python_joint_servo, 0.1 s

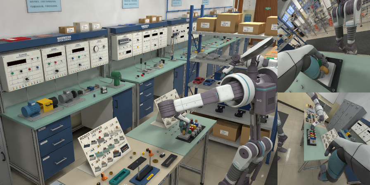R joints 108 74 -97 97 125 -72 -62, 597 -401 384, 0 0 -100, 17 99 0, 22, tips 24 29 133, 25 88 135, 9 54 92. L joints 69 66 -90 110 107 -58 -80, 444 253 69, -1 1 -100, 36 93 1, 0, tips 7 -43 153, 38 -68 155, 9 -56 87. Torso joints 559. Base. Camera -1104 1653 1169, 81 -49 -34, -52 -86 0
right.servo_j([1.881, 1.288, -1.685, 1.697, 2.178, -1.254, -1.079])
right.gripper.move(0.022)
right.move_thumb(0.024, 0.029, 0.133)
right.move_index(0.025, 0.088, 0.135)
right.move_middle(0.009, 0.054, 0.092)
left.servo_j([1.213, 1.151, -1.568, 1.925, 1.874, -1.011, -1.401])
left.gripper.move(0.000)
left.move_thumb(0.007, -0.043, 0.153)
left.move_index(0.038, -0.068, 0.155)
left.move_middle(0.009, -0.056, 0.087)
torso.move(0.559)
base.move(0.000, 0.000, 0.000)

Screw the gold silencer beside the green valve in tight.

right.servo_j([1.881, 1.288, -1.685, 1.698, 2.178, -1.254, -1.078])
right.move_thumb(0.025, 0.029, 0.133)
left.servo_j([1.212, 1.149, -1.568, 1.924, 1.874, -1.010, -1.402])
left.gripper.move(0.004)
left.move_thumb(0.006, -0.038, 0.153)
left.move_index(0.038, -0.073, 0.155)
